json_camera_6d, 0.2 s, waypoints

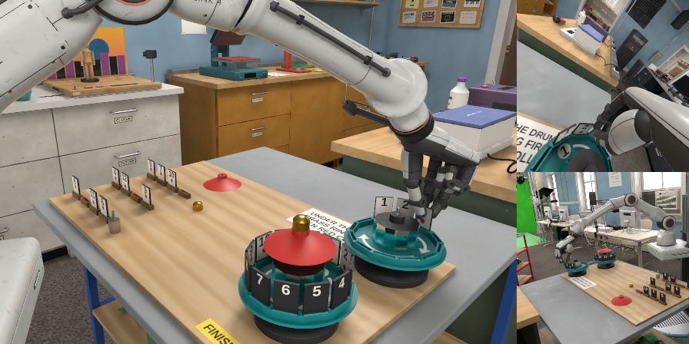R 328 70 827, 5 93 37, 86 -23 45, 0, tips 21 56 176, 34 77 178, 9 77 178, -14 60 79, -31 59 72. Base. Camera 465, 2 -94 -34
{"arm": {"position": [0.328, 0.070, 0.827], "rotation": [-0.508, -0.296, 0.809, 0.860, -0.233, 0.455], "gripper": 0.000, "thumb": [0.021, 0.056, 0.176], "index": [0.034, 0.077, 0.178], "middle": [0.009, 0.077, 0.178], "ring": [-0.014, 0.060, 0.079], "little": [-0.031, 0.059, 0.072]}, "base": [0.000, 0.000, 0.000]}

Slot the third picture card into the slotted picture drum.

{"arm": {"position": [0.321, 0.066, 0.836], "rotation": [-0.632, -0.272, 0.726, 0.774, -0.273, 0.571], "gripper": 0.000, "thumb": [0.022, 0.066, 0.173], "index": [0.033, 0.072, 0.177], "middle": [0.009, 0.072, 0.176], "ring": [-0.014, 0.061, 0.079], "little": [-0.031, 0.059, 0.072]}, "base": [0.000, 0.000, 0.000]}
